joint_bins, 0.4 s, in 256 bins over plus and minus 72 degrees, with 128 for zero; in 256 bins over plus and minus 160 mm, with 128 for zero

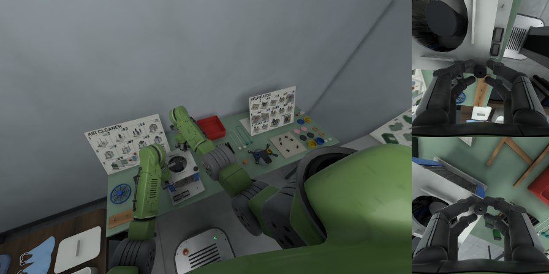R joints -12 21 50 22 143 113 -149, 605 -84 175, 0 0 -100, 57 -82 0, 13, tips 19 -16 146, 18 14 145, -18 14 145, -18 -14 145. L joints -21 -16 50 77 123 144 153, 433 63 175, 0 0 -100, -99 -15 0, 18, tips 19 17 147, 18 -17 146, -18 -17 146, -18 17 146. Torso joints 848. Base. Head -21 52. Camera 105 -27 888, 58 -22 -79, -35 -94 0

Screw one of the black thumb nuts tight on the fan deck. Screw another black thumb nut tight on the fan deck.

128 128 128 128 128 128 128 30 128 131 128 128 125 128 128 125 128 128 131 128 128 128 128 128 128 128 128 33 128 125 128 128 130 128 128 131 128 128 126 128 128 128 128 128 128 128
